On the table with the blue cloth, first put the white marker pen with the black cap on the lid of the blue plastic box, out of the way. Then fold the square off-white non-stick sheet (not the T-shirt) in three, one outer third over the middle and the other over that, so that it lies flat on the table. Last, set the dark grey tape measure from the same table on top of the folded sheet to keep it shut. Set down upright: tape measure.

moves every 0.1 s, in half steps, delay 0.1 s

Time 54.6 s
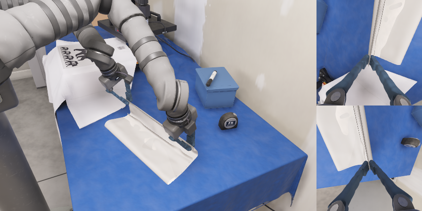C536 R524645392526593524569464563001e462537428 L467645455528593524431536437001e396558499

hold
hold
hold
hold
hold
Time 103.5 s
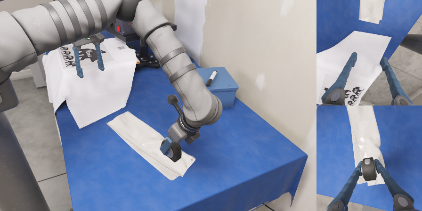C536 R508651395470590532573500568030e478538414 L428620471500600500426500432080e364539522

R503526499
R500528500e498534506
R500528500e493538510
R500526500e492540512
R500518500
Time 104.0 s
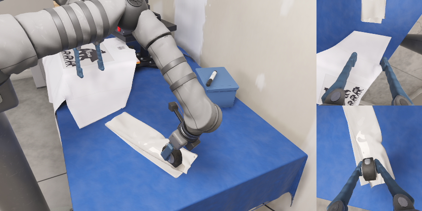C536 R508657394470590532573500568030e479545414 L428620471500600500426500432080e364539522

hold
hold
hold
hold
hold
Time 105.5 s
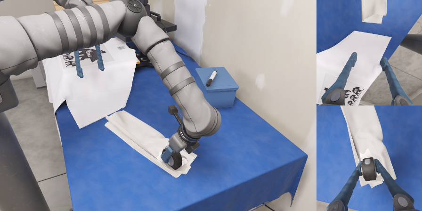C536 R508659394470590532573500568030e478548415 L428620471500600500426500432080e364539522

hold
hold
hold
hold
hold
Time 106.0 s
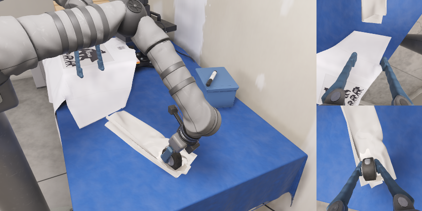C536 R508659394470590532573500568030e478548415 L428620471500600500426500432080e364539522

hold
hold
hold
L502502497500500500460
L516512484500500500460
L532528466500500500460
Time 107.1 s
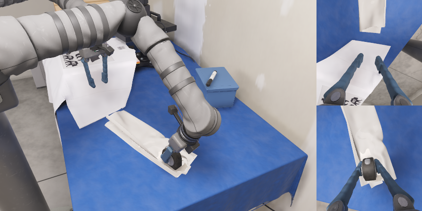C536 R508660394470590532573500568030e478548415 L438629460499600500426499432040e378546514

L562546433
L559538438
L555534440
L550528444
L544524450
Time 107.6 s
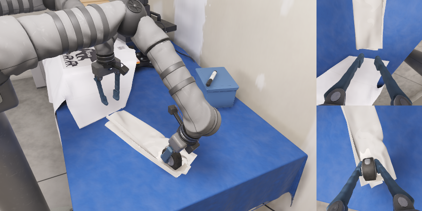C536 R508660394470590532573500568030e478548415 L452639445499600500426499432035e394554502

L530516467
L517508482
hold
hold
hold
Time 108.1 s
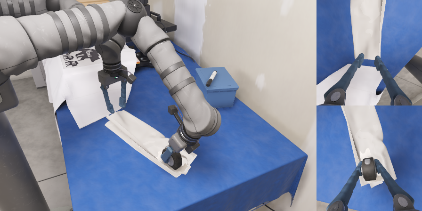C536 R508660394470590532573500568030e478548415 L457642439499600500426500432035e399557495

hold
L501516496
L502532494
L500544493
L501544496
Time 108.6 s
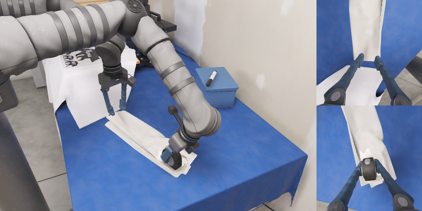C536 R508660394470590532573500568030e478548415 L458645438499600500426499432035e399559494

L497540501
L495532504
L493526507
L492524509
L491524510
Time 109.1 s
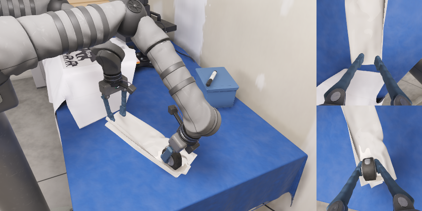C536 R508660394470590532573500568030e478548415 L457653438500600500426500432035e399563493

L491524510
L491522510
L492524509
L492524509
L492524509
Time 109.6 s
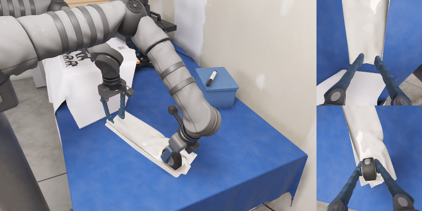C536 R508660394470590532573500568030e478548415 L455658440500600500426500432035e398566495

L492524509
L493522507
L497516505
hold
L499504502
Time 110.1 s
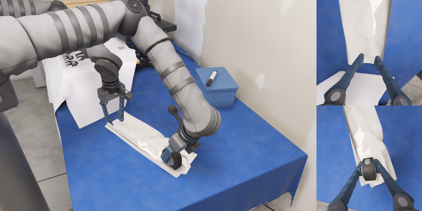C536 R508660394470590532573500568030e478548415 L454662442500600500426500432035e396569496

hold
hold
hold
R500500500500500500525 L499490502
L498482503
L497474505
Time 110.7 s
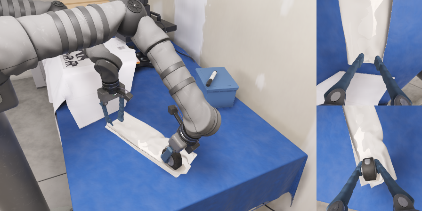C536 R508660394470590532573500568030e478548415 L453662442500600500426500432035e396569496

L497472505
L496466507
L494458508
L492444512
L490432515e487460523
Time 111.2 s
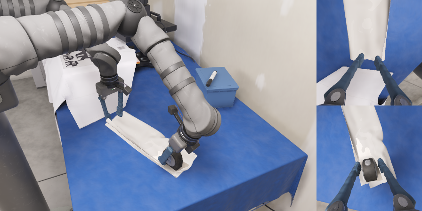C536 R508660394470590532573500568056e478548415 L453656443500600500426500432035e395565498

L490428515e485458522
L491434513e488462518
L494456508
hold
L499494502
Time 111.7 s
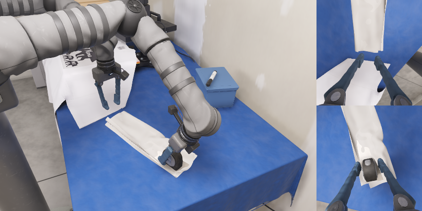C536 R508660394470590532573500568056e478548415 L451642446500600500426500432035e393556502

hold
hold
hold
R504484493
R511468488
R516454484
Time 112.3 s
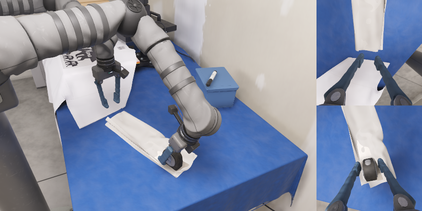C536 R508658394470590532573500568056e478548415 L451642446500600500426500432035e393556502

R518450483
R521450487
R526450491
R537450499
R549450506
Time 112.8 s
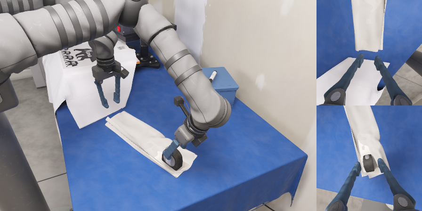C536 R513648391470590532573500568056e479541413 L451642446500600500426500432035e393556502

R570446521
R589442533
R600438541
R599440543
R586448537
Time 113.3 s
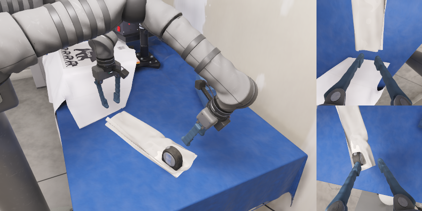C536 R529636396470590532573500568056e482537409 L451642446500600500426500432035e393556502

R567460529
R541476518
R519488508
hold
hold
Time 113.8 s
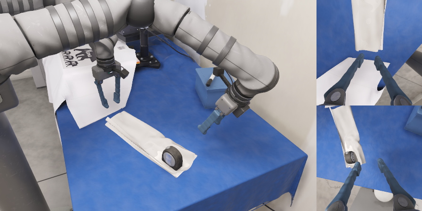C536 R540630401470590532573500568056e486538404 L451642446500600500426500432035e393556502

hold
hold
R481510492500500500504
R460522480
R433538467e482488524
R415548457
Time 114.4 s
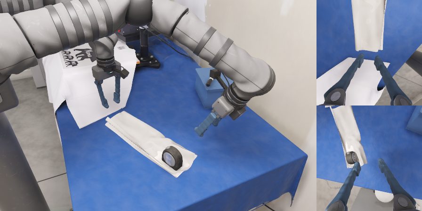C536 R536632399470590532573500568060e485538405 L451642446500600500426500432035e393556502

R404554452
R403556454
R418552464
R437548475
R456544490
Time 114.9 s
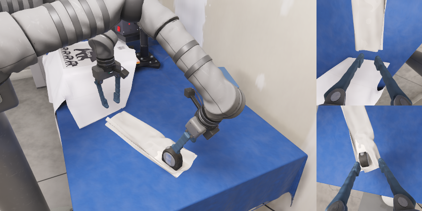C536 R518643391471590533574499568060e481537410 L451642446500600500426500432035e393556502

R468542500
R477542509
R482544512
R484544513
R485544514
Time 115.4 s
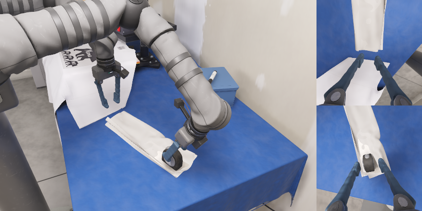C536 R512652391470590532573500568060e480542413 L451642446500600500426500432035e393556502

R485542514
R487540515
R491528510
R496516507
hold
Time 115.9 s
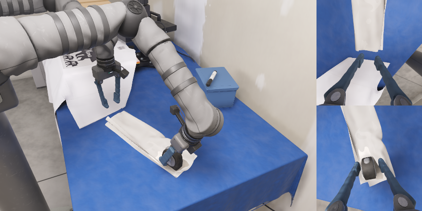C536 R509660394470590532573500568060e479549415 L451642446500600500426500432035e393556502

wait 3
R500500500500500500460
R500498500500500500460
R500498500500500500460
hold
R500500500500500500460
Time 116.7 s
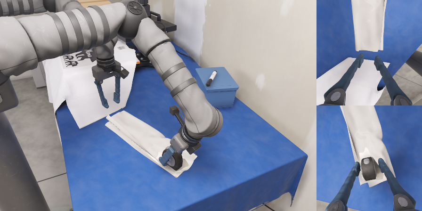C536 R509660394470590532573500568056e478549415 L451642446500600500426500432035e393556502

R500500500500500500466
hold
hold
hold
hold
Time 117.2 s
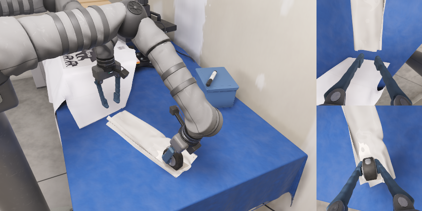C536 R509660394470590532573500568030e478549415 L451642446500600500426500432035e393556502

hold
hold
R500482500e501480498
R500464500
R503448502
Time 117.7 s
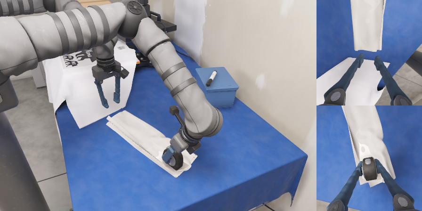C536 R509659394470590532573500568030e478549415 L451642446500600500426500432035e393556502

R507442504
R517448514500492500500
R526458522500486500500
R534472532500480500500
R535482534500478500500
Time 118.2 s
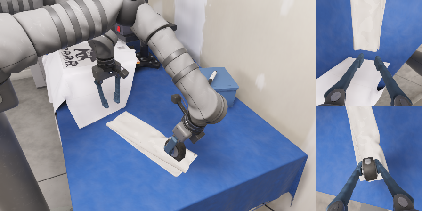C536 R511649396469590531571500570030e477541415 L451642446500600500426500432035e393556502

R526490525
hold
hold
hold
hold
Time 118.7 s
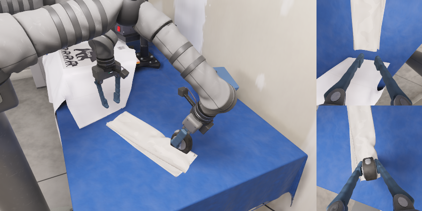C536 R516647400466590528564500577030e478541415 L451642446500600500426500432035e393556502

R500510500
R502520501
R502528501
R503526502
R503524502
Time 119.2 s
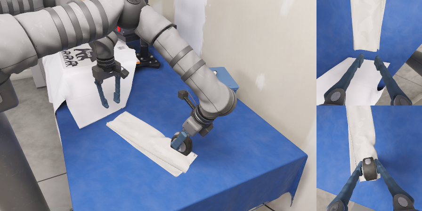C536 R516650401466590528564500577030e478543415 L451642446500600500426500432035e393556502

R505522503
R505522503
R505522503
R504520505
R502520504
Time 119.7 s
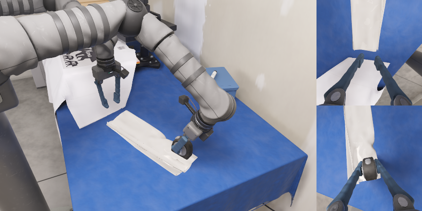C536 R517655401466590528564500577030e479548414 L451642446500600500426500432035e393556502

R502522501
R502522501
hold
R502506501
hold
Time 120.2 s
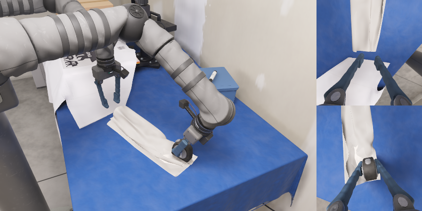C536 R518659402466590528564500577030e479551414 L451642446500600500426500432035e393556502

hold
hold
hold
hold
hold
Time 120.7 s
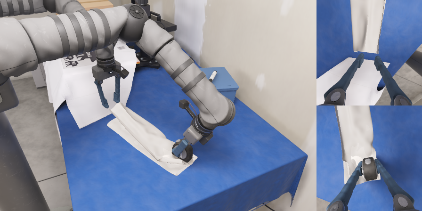C536 R518660402467590528564500577030e479551414 L451642446500600500426500432035e393556502

hold
hold
hold
hold
hold
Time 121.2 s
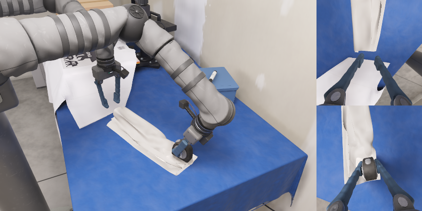C536 R518660402467590528564500577030e479551414 L451642446500600500426500432035e393556502

hold
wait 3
R498490499
R497480498
R497470498
R497466498
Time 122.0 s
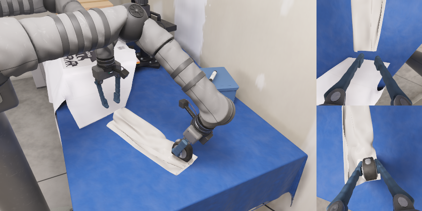C536 R517658402467590528564500577030e479551414 L451642446500600500426500432035e393556502

R497466498
R494466498e497468501
R491462499
R486456503
R481454504
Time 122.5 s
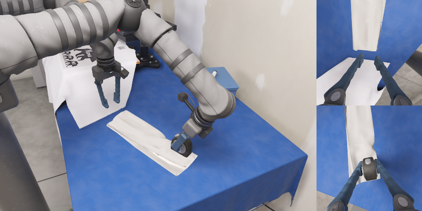C536 R516652401467590528564500577030e478544415 L451642446500600500426500432035e393556502

R479454505499498502500
R485466504
hold
R497492501
hold
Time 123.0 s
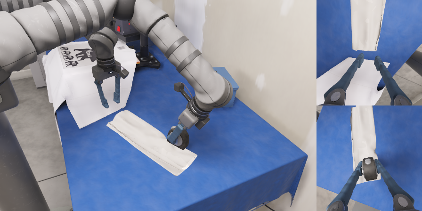C536 R513644402466590528564500577030e475538417 L451642446500600500426500432035e393556502

hold
hold
hold
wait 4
L489488512500500500540
L481480521500500500540
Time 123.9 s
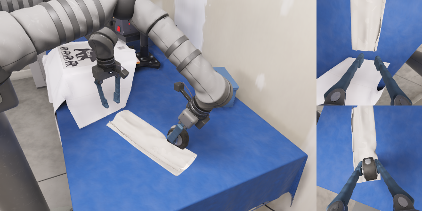C536 R513644402466590528564500577030e475538417 L451642446500600500426500432035e393556502

Re510478485 L481480521500500500540
Re520458470 L488488511500500500540
Re526444457 L495496504500500500540
R498498503e524446458 L495496504500500500521
R482500512e503466485 L480480523
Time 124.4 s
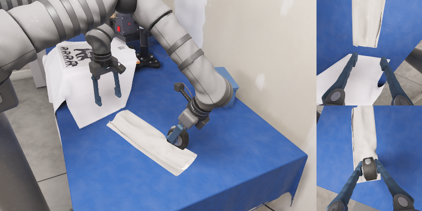C536 R513644402466590528564500577030e477533413 L448639449500600500426500432075e390554506

R465502523e481482514 L459458542
R446506533e464490536 L444440561
R439506541 L434434569
R433508542 L433432571
R432506543 L432434572
